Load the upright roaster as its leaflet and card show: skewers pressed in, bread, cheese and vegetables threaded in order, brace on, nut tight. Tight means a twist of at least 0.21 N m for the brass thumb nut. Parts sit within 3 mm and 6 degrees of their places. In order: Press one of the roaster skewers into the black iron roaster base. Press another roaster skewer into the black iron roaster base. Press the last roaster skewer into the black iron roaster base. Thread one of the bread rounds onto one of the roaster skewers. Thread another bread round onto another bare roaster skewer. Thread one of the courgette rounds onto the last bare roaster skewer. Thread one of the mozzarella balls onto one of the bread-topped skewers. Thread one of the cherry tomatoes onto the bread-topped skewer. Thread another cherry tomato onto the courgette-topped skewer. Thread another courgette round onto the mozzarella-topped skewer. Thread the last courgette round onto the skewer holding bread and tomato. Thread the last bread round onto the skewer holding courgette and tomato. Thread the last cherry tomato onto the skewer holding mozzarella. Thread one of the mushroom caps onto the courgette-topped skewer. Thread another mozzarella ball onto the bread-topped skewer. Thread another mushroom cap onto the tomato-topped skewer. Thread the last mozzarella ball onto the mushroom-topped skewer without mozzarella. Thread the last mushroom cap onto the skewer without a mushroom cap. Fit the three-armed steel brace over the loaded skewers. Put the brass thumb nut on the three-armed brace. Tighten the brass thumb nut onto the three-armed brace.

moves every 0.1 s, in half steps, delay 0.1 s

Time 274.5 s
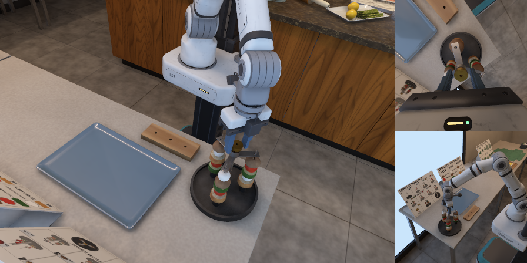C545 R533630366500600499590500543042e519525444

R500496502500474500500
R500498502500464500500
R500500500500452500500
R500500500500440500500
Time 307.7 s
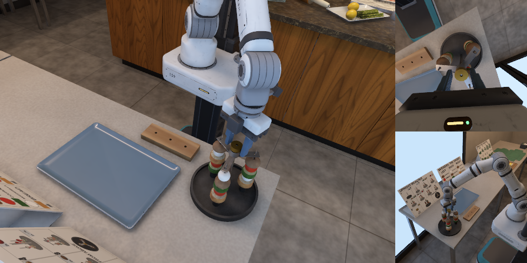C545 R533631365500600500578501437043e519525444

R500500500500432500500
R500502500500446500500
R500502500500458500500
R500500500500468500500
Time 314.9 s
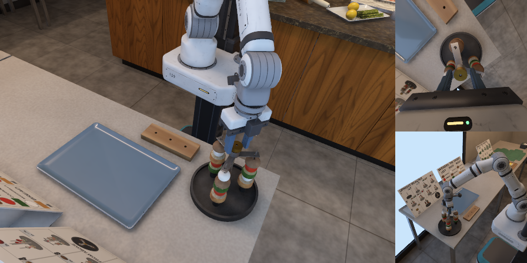C545 R533631366500600499590501543042e520525444

R500500500500480500500
R498498500500470500500
R498498500500458500500
R498500500500446500500
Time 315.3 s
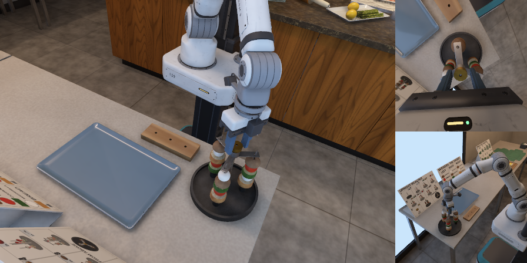C545 R533631366500600499582501557042e519525444

R500500500500432500500
R500500500500422500500
R500500500500412500500
R500500500500400500500
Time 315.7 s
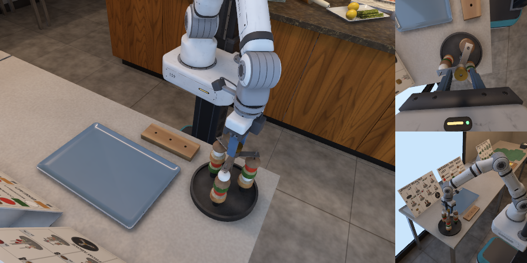C545 R533631366500600499551501586042e519525444

R500500500500394500500
R500500500500392500500
R500500500500392500500
R502500500502392500500
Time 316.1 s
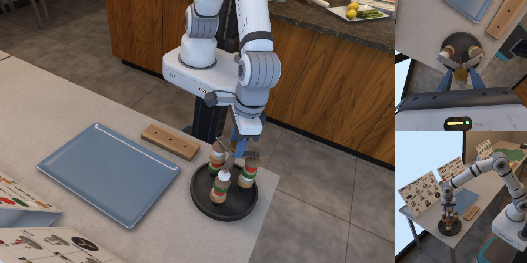C545 R533631365501600499480501598042e519525444

R502500500502392500500
R502500500500390500500
R500500500500390500500
R500500500500392500500
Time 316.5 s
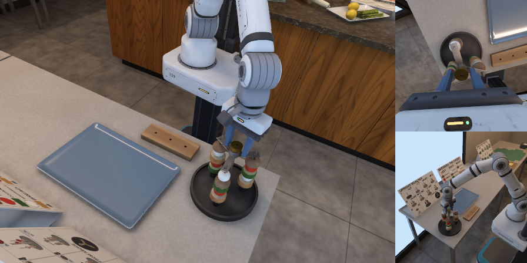C545 R533631365501600500417500556042e520525444

R498500500500392500500
R498498502500392500500
R498498502500392500500
R500498500500392500500
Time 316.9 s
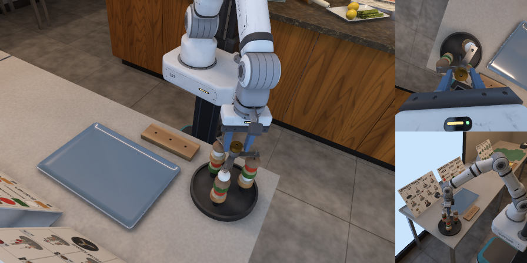C545 R533631365500600501402500482042e519525444

R500500500500392500500
R500500500500390500500
R500500502500390500500
R500498500500392500500
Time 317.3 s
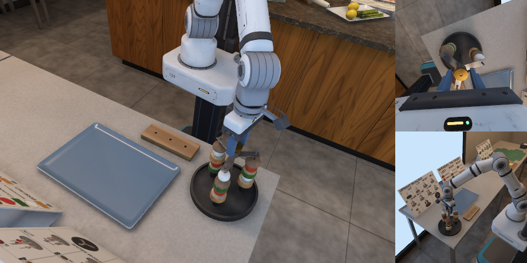C545 R533631365500600501451501413042e519525444

R500498500500392500500
R500500500500392500500
R500500502500392500500
R502498500500392500500
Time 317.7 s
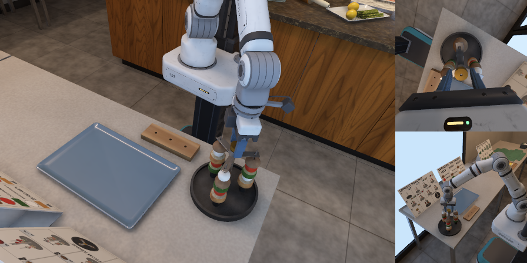C545 R533631365500600501516501401042e519525444

R500498500498396500500
R500500500500404500500
R500500502500414500500
R500500500500426500500
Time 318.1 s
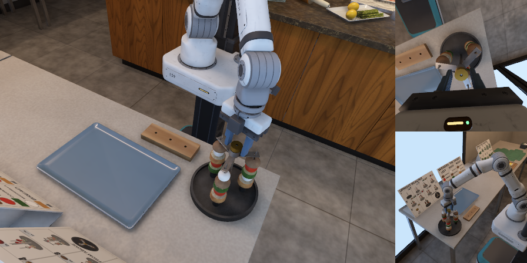C545 R533631365499600500578500437042e519525444

R500500500500438500500
R500500500500450500500
R500500500500462500500
R500500500500474500500
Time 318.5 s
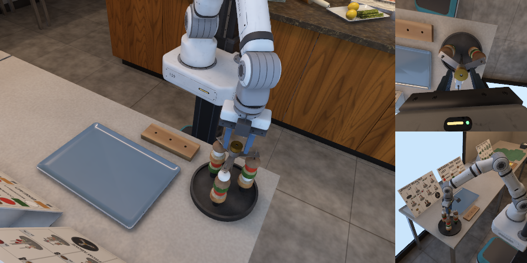C545 R533631365499600500598501479042e519525444

R500498500500484500500
hold
hold
R500500500
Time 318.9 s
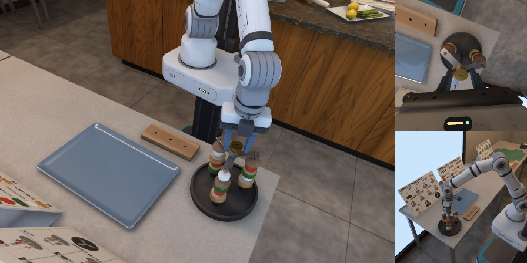C545 R533631365499600500600501492042e519525444

R500500500500500500496
hold
R500500500500500500496
R500500500500500500496
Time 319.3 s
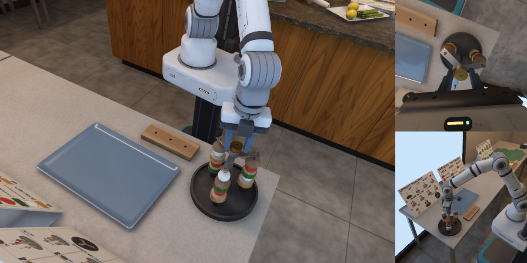C545 R533631365499600500600501492036e519525444

R500500500500500500496
R500500500500500500496
R500500500500500500496
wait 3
R500498500500508500500
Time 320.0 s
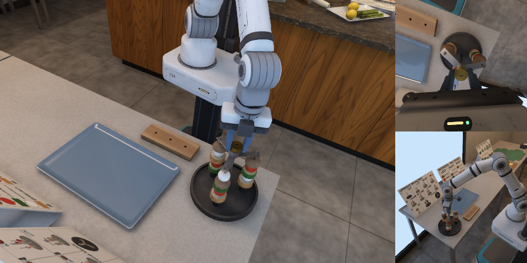C545 R533631365499600500600501492032e519525444

R500498500500516500500
R500498498500528500500
R500498498500536500500
R500500500498548500506
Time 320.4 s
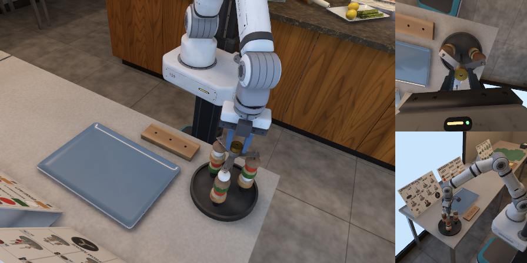C545 R533631365500600500598500479031e519525444

R502500500498560500500
R502500502500574500506
R502500500502584500500
R502500500500596500506
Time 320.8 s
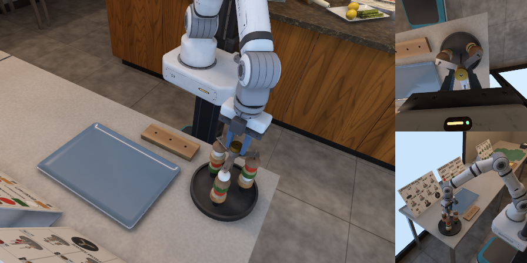C545 R533631365499600500579500438032e519525444

R502500500500606500500
R502500500500610500500
R502500500500610500500
R502500500500610500506
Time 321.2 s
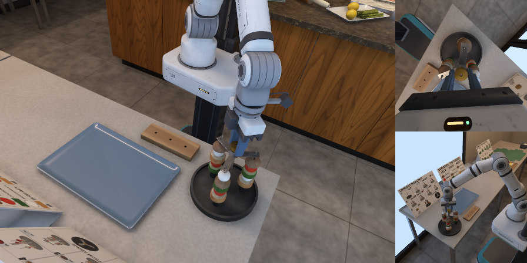C545 R533631365499600500517500401031e520525444

R500500500500610500506
R500500500500610500500
R500498502500610500500
R500500502500610500506
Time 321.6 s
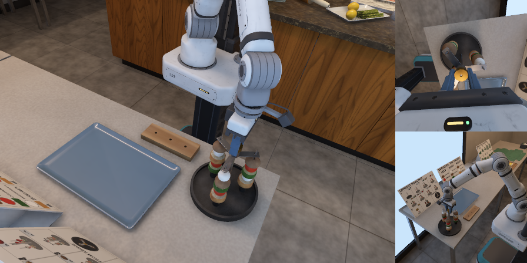C545 R533631365500600501443500418031e520525444

R500500502500610500506
R502500502500610500500
R502500502500610500500
R502500502500610500500
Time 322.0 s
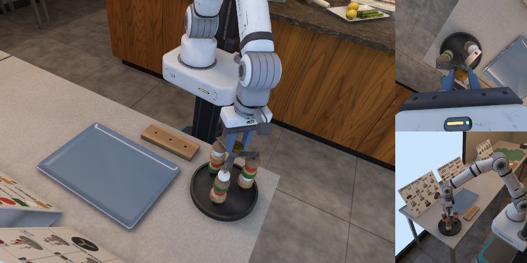C545 R533631365500600500402500481030e520525444

R502500502500610500500
R502500500500610498500
R504500501500610498500
R504500502500610500500
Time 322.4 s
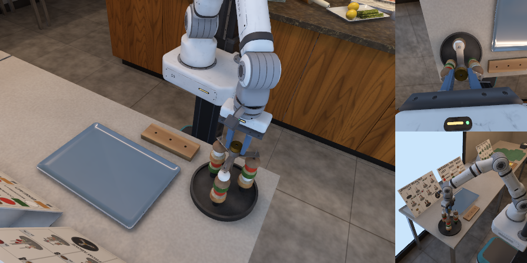C545 R532631365501600500422500563030e519525444

R504500502500610500506
R504500501498610500506
R500500500500610500500
R500498500500610500500
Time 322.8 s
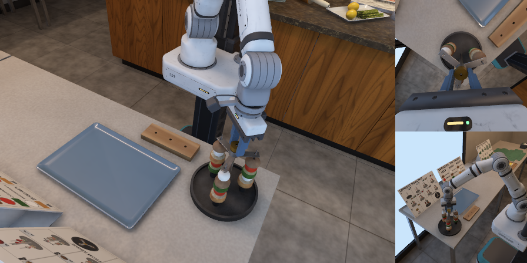C545 R533631366500600500489500599030e520525444

R498498500500608500506
R498498502500602500506
R500498502500594500500
R502500500498582500500
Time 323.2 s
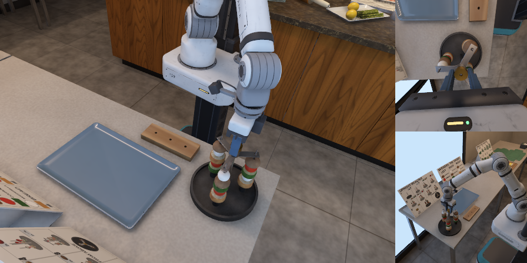C545 R533631365500600500550500586031e520525444

R502500502500570500500
R500500502500556500506
R501500504500544500506
R502500502500532500500
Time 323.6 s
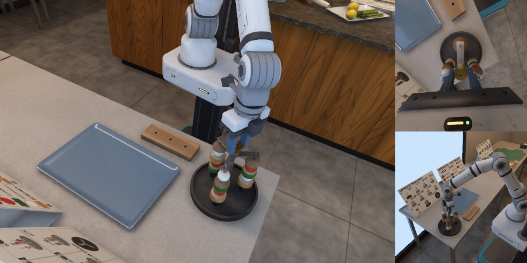C545 R533631365500600499585500553032e519525444

R502502502500524500500
R502502502502514500506
hold
hold
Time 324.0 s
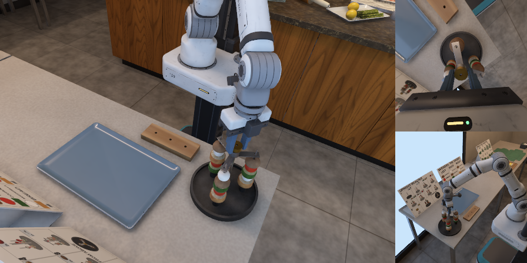C545 R533631365500600499590501543032e520525444

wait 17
R502500502500498500514
R502500502500498500510
R502500502
hold
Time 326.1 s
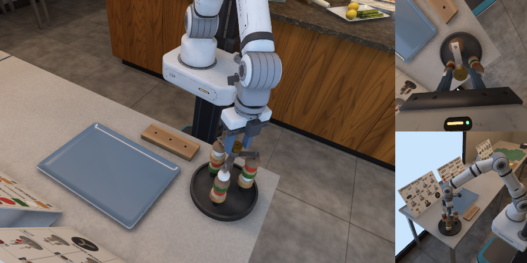C545 R533631366500600499590501543044e520525444

R500500500500498500500
R500498500500492500500
R500498500500482500500
R500498498500470500500
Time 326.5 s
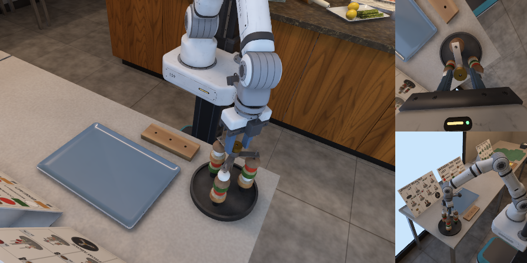C545 R533631366500600499587501548042e520525444

R500498498500460500500
R500500500500448500500
R500500502500436500500
R500500502500422500500
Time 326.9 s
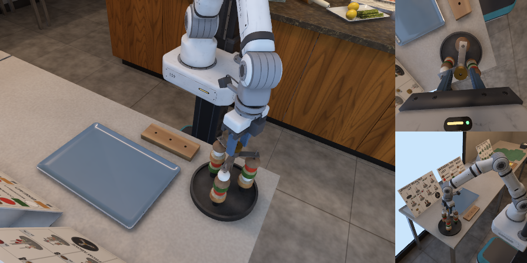C545 R533631366500600499570501572042e520525444

R500498500500410500500
R498498500500400500500
R498498500500392500500
R500500500500388500500
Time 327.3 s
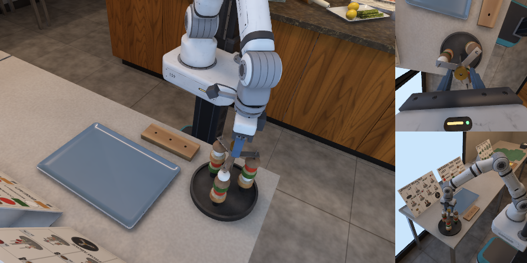C545 R533631365500600499501501600042e519525444

R500500500500390500500
R500502500502396500500
R500500500502406500500
R500500500500420500500
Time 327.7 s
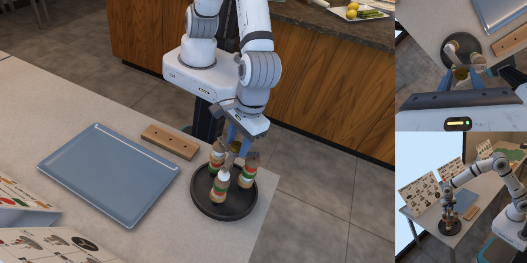C545 R533631365500600500433500574042e520525444

R500500502500432500500
R500500502500446500500
R500500500500458500500
R500500500500470500500
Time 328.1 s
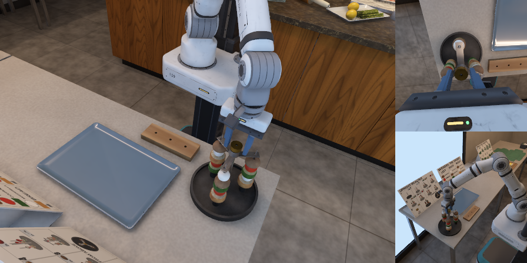C545 R533631365500600500409500542042e519525444

R500500502500480500500
R500500500500490500500
hold
hold
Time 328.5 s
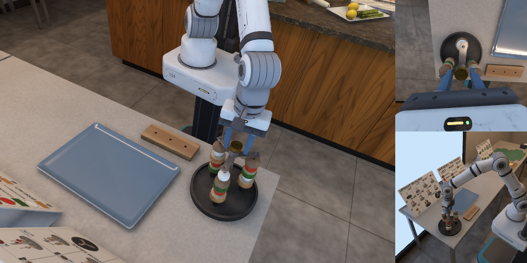C545 R533631365500600500405500533042e519525444

R500498500500500500460
R500498502500500500460
R500500500500500500461
hold
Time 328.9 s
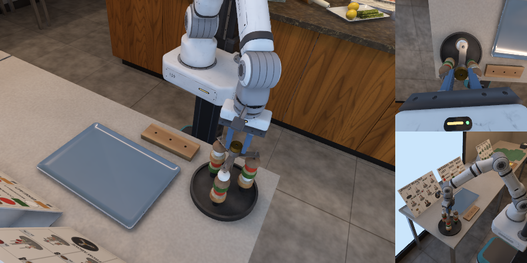C545 R532631365500600500405500533032e519525444

hold
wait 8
R500500500500508500500
R500500500500516500500
R500500500500526500500
